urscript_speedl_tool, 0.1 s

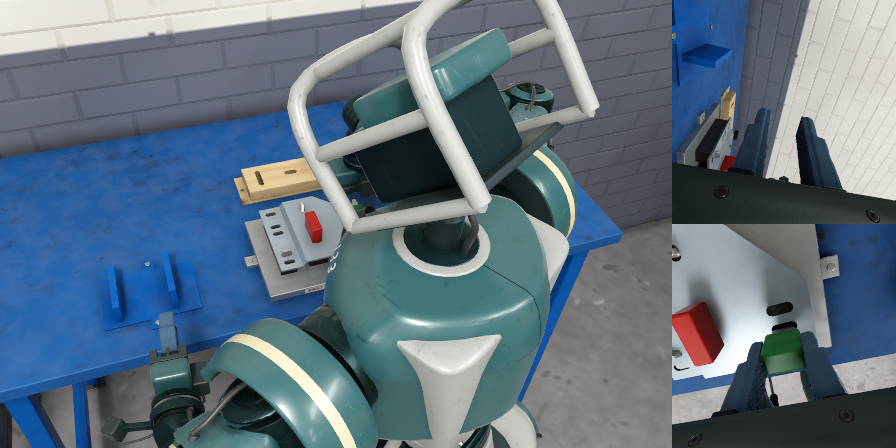R 65 804 860, -1 100 0, 95 1 32, 31. L -217 757 558, -26 -1 96, 1 -100 -1, 24. Base. Camera 920, 2 70 72, 100 -3 0

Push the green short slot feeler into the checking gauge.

speedl(in_tool([0.000, 0.002, 0.050, 0.00, 0.00, 0.00]), a=5) # right
rq_move(255) # right
speedl(in_tool([0.000, 0.000, 0.000, 0.00, 0.00, 0.00]), a=5) # left
rq_move(199) # left
set_base([0.000, 0.000, 0.00])
